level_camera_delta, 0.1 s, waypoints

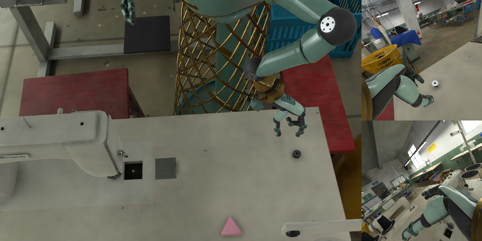R -87 587 606, 46 18 -87, -88 -1 -47, 81, tips 13 -10 103, 18 89 104, 3 89 105. L 223 927 494, -2 91 -41, -100 0 6, 22, tips 12 -15 105, 13 -63 105, 5 -36 62. Camera 983, -5 86 50, 100 6 0

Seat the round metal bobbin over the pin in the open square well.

R500500500 L524531474500501500500t500500500i500500500m500500500
